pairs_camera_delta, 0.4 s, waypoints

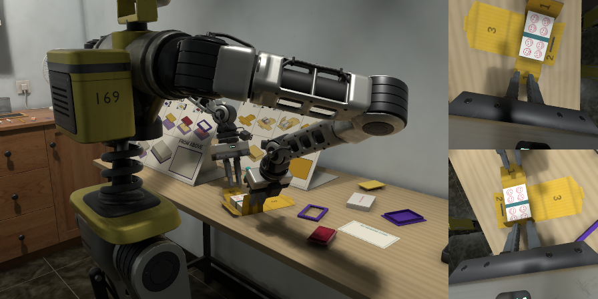R 90 138 1043, -22 66 71, 91 -12 39, 16. L 32 99 1176, 15 99 -2, -92 13 -38, 16. Base. Camera 461, -1 -96 -27

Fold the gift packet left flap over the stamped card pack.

R: position x=+0 y=+0 z=+0 | L: position x=-13 y=+5 z=+33 rotation rx=+2.4 ry=-0.7 rz=+2.5 grip=+1 | base forward=+0 left=+0 turn_left=+0.0
